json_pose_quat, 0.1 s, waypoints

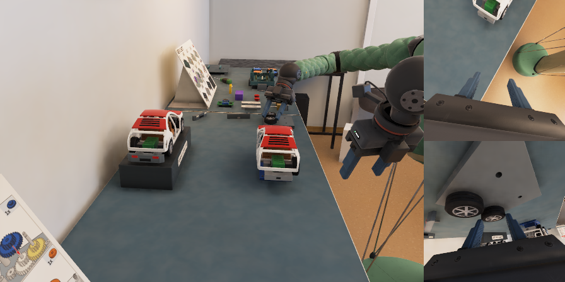R 622 -58 893, 21 67 -71, -95 30 0, 49. L 337 632 1025, 22 -38 -90, -87 -50 0, 60. Camera 418 1312 1336, 29 -88 -38, -95 -32 1
{"right": {"position": [0.622, -0.058, 0.893], "rotation": [0.308, -0.547, 0.745, 0.226], "gripper": 0.049}, "left": {"position": [0.337, 0.632, 1.025], "rotation": [0.114, 0.844, -0.487, 0.193], "gripper": 0.060}}

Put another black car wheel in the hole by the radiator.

{"right": {"position": [0.623, -0.058, 0.898], "rotation": [0.309, -0.546, 0.745, 0.226], "gripper": 0.039}, "left": {"rotation": [0.112, 0.846, -0.484, 0.194]}}
